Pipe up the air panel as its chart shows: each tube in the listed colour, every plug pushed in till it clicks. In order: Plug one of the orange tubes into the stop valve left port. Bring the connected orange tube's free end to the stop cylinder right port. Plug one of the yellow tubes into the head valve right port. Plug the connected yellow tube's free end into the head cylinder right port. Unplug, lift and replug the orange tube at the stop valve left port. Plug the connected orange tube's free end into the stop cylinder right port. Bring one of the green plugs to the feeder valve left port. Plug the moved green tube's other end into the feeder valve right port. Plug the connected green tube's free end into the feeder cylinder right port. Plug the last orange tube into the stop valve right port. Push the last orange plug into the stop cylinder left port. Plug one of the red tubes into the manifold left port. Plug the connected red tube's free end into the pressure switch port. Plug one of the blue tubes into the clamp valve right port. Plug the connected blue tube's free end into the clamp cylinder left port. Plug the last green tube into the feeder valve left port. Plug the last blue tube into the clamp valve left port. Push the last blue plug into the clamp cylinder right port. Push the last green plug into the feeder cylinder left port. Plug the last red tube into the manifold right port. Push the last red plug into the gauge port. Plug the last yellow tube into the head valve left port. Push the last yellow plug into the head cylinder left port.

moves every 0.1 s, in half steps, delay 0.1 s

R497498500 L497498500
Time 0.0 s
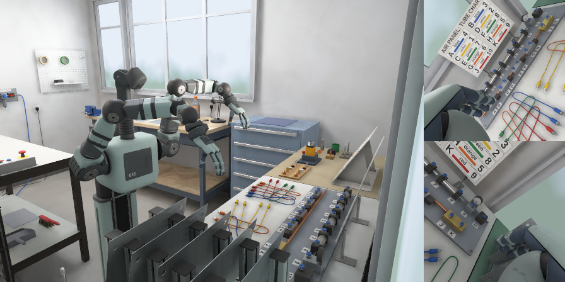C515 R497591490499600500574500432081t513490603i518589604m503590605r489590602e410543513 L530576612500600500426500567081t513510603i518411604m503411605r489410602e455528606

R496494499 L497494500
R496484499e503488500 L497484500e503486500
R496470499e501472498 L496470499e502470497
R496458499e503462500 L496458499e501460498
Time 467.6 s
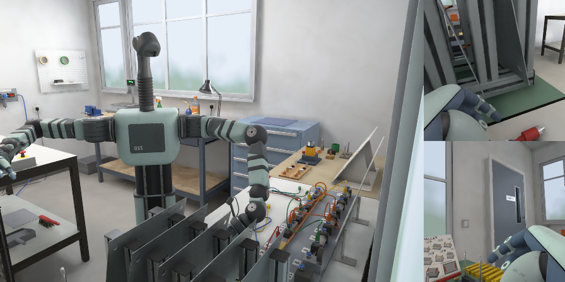C515 R345582455579541454474455415017t512519604i513560605m506536562r492534555e303569568 L495651468441573535553503585017t513481605i513440605m506463562r492466555e540569523

hold
hold
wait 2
L502498501
hold
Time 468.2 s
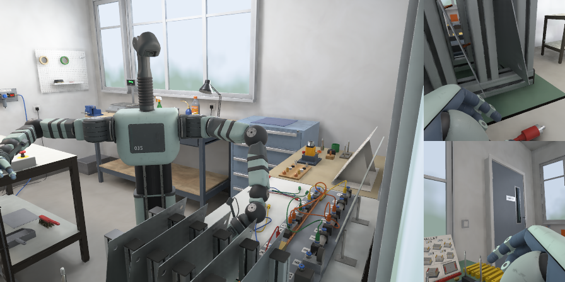C515 R345582455579541454474455415017t512519604i513560605m506536562r492534555e303569568 L495651468441573534553503585017t513481605i513440605m506463562r492466555e540569523

hold
L485504513t500498500i500501500
L467510523500498500500
L467520523t500493499i500506499m500500499r500500499
L474528521t500499500i500501500m499500500r500500501
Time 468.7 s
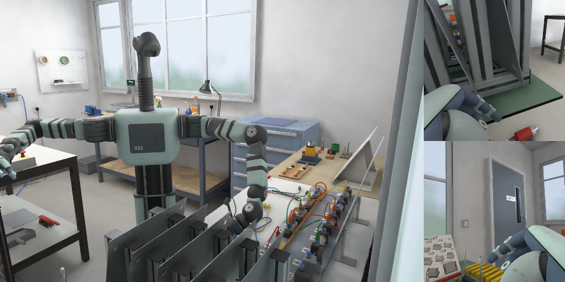C515 R345582455579541454474455415017t512519604i513560605m506536562r492534555e303569568 L491652470441573534552503585015t513480605i513440605m506463562r492466555e540569523

L485526513500498500500t500498500i500502500r500500501
L495520506t501493498i501507498m500500499r500500499
Lt500501500i500501500m500500501r500500499
L500502503i499499500r500500499
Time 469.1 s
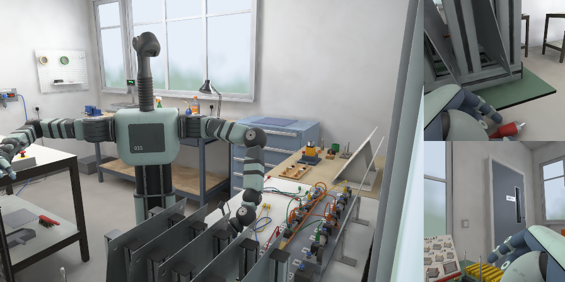C515 R345582455579541454474455415017t512519604i513560605m506536562r492534555e303569568 L488658473440573533551503586009t513476604i513444605m505463562r492466556e540572522

Lt498505501m500500501r500500501
Lt498505501
L500502503t498502501i500500501
L500504503t499497500i500503500
L500508503i500504500
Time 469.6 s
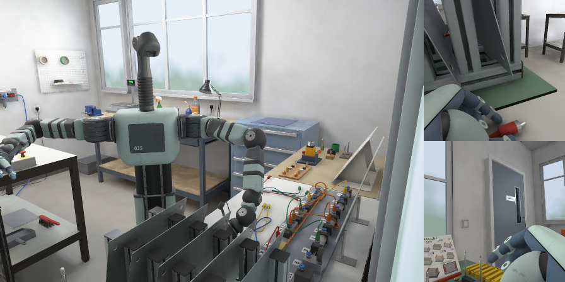C515 R345582455579541454474455415017t512519604i513560605m506536562r492534555e303569568 L488658472440573533551503586010t514476604i513443605m505463563r492466556e540572522

Lt498496500i500506500
Lt498496500
L499508504t498496500i500506500
Lt498496500i501507500
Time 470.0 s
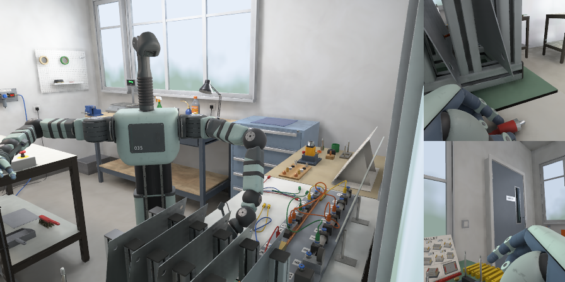C515 R345582455579541454474455415017t512519604i513560605m506536562r492534555e303569568 L487658472440573533551503586005t515473605i513447606m505464563r492466556e539572522

Lt498499499i500504499
L502508507503500500500t499493498i501508497m500500499r500500499
Lt499486495i502514494m500500497r500500497
L501508506t500483493i503518492
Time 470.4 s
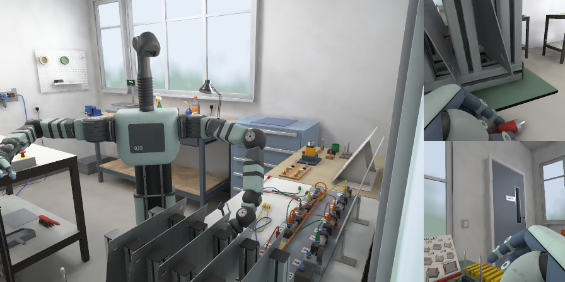C515 R345582455579541454474455415017t512519604i513560605m506536562r492534555e303569568 L487658472440573533551503586003t515472605i513450606m505463562r492466555e539573522

Li503517493m500500497
Lt499483494m500500497r500500498
Lt499484494r500500498
hold
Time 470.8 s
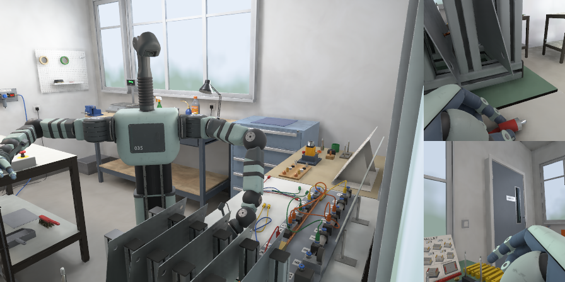C515 R345582455579541454474455415017t512519604i513560605m506536562r492534555e303569568 L488658472440573533551503586001t516471604i516450606m505463558r492466552e539573522

L499502504t499482494i501519492m500500497r500500498
L502488504t499481493i500521491r500500498
L505472504498500499500t500480492i503521491r500500498
L510446497491500496500t501482493i503517493m500500498r500499498
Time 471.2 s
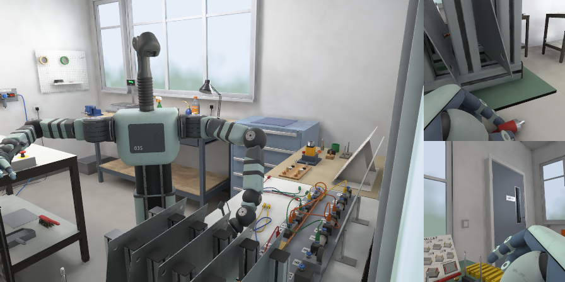C515 R345582455579541454474455415017t512519604i513560605m506536562r492534555e303569568 L488657472440573534551502586001t514471604i514450606m505463555r492466550e539572522

L520426493484502491500t501489496i501512496r500499498
L530418490478504486500i502510497m500499498
L537418485471506483500t500487496i502513496r500499499e517436541
L539416485469508481500t501485495i503515494e516444542
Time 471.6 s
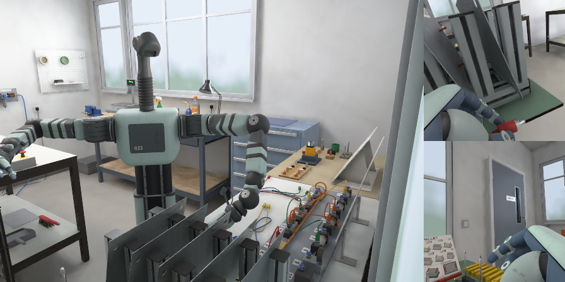C515 R345582455579541454474455415017t512519604i513560605m506536562r492534555e303569568 L494639469449583521554512583002t514471604i513450606m505462553r492465547e544556530

L542418484469506481500t501484494i503518493r500499499
L545422481470506480500t501486495i502516494
L549426479471506478500t501488496i500513495
L553432477471508478500t501490497i501511496
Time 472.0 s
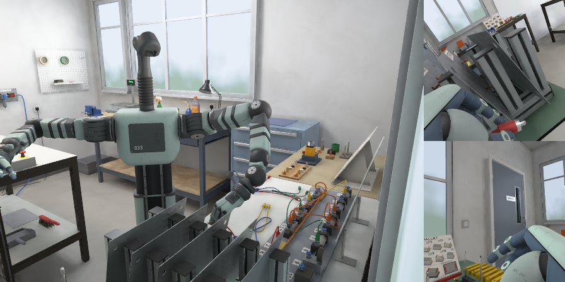C515 R345582455579541454474455415017t512519604i513560605m506536562r492534555e303569568 L502624465461592505559521578002t514471604i513450606m505462553r492464547e546547537

L559440475473508477500t501491497i502510497
L567450471471506475500
L570460468471506475500
L574470466474506475500
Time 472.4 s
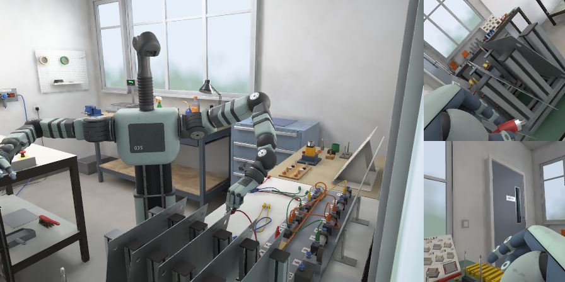C515 R345582455579541454474455415017t512519604i513560605m506536562r492534555e303569568 L517612458478596486567526570003t515471604i514450606m505462553r492464547e545540543

L577478465475506473500
L578486464475506473500
L578494464476506472500
L577500465476506472500t500489497i501511496
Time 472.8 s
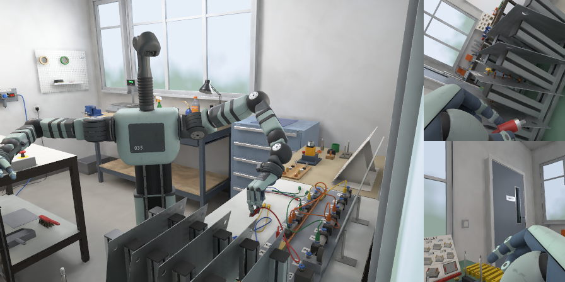C515 R345582455579541454474455415017t512519604i513560605m506536562r492534555e303569568 L534608449496595469575524561003t515471604i514450606m505462553r492464547e544539542

L578502464476504472500t501487496i502513495
L578506464476504472500t501485495i502515494
L577512465477504470500t501483493i503517493
L567528471480504470500t501481492i503518492
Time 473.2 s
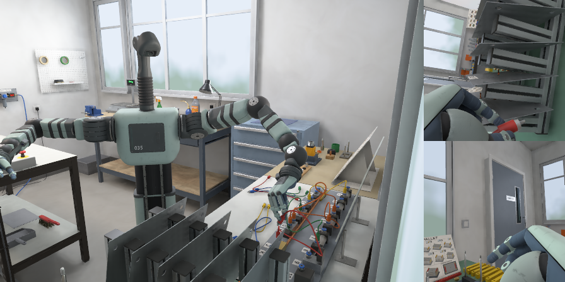C515 R345582455579541454474455415017t512519604i513560605m506536562r492534555e303569568 L552609441514587453582517555002t515471604i513450606m505462553r492464547e544543536

L554544476482504471500t502479491i504520491
L533564487482504471500
L512576497482502474500t501480492
L500578503486502479500
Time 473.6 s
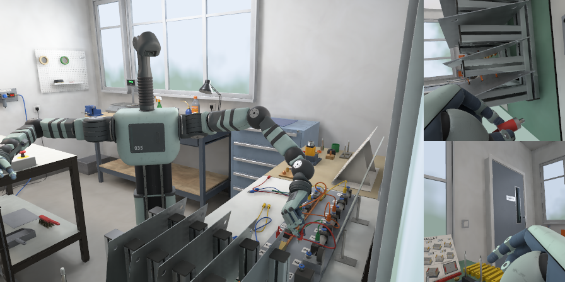C515 R346582455579541454474455415017t512519604i513560605m506536562r492534555e303569568 L562620435530575441586505551001t516470604i513450605m505462553r492464547e544552531

L496570505491502486500t500486495i503515494
L498552503t499491497i502510497
L499532502
L499516504
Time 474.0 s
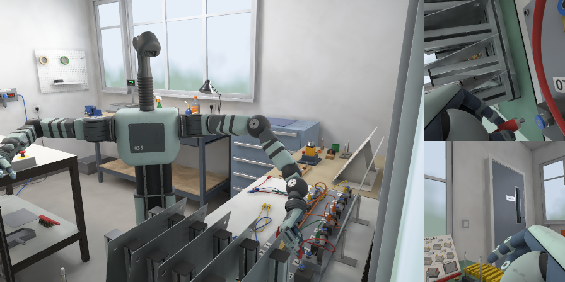C515 R345582455579541454474455415017t512519604i513560605m506536562r492534555e303569568 L563634435536569437587500550002t516471604i514450606m505462553r492464547e543560528

hold
hold
hold
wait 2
L502500501498500499500
